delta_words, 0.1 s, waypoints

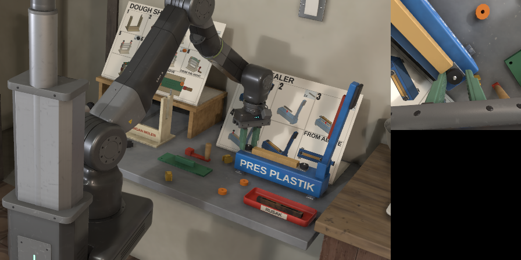R 244 784 1689, 0 100 0, -91 0 -42, 31. Base. Camera 866, 4 40 91, 100 -10 0

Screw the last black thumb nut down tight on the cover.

R right 2 down 1 ccw 6 open 1 B500500500
